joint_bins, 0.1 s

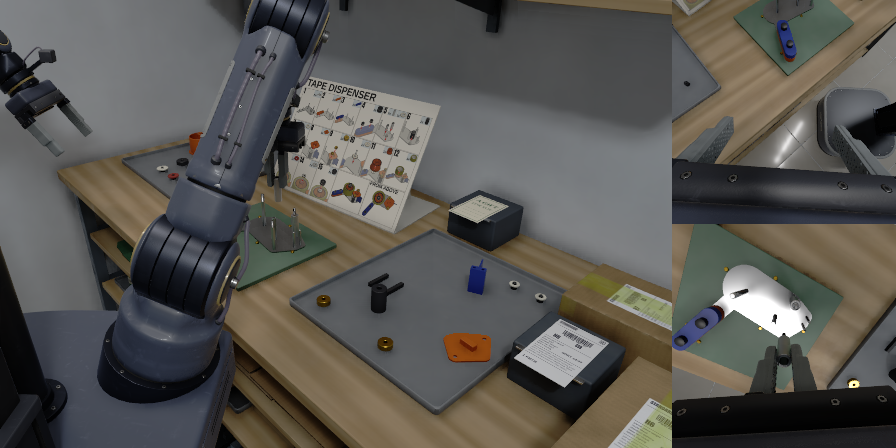R joints 8 26 11 91 -27 67 28, 488 -259 160, -1 0 -100, -25 -97 0, 15. L joints 17 34 22 73 3 76 -91, 538 172 225, -2 -57 -82, -100 4 0, 110. Torso joints 480. Base. Camera -522 -411 607, 88 3 -47, 3 -100 0

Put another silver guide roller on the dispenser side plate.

127 131 128 127 127 127 129 15 128 128 128 128 128 128 128 255 128 128 128 128
